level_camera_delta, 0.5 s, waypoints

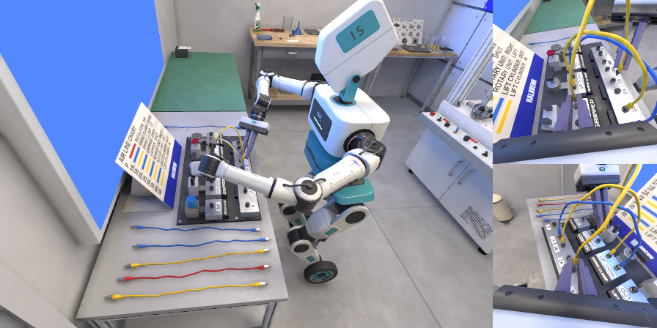R 30 698 864, -28 71 -65, -92 0 40, 13. L -105 697 759, -8 71 70, 99 0 11, 11. Base. Camera 816, 4 65 76, 100 -6 0

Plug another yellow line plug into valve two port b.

R497534501500500500495 L498532501500500500489 B500500500
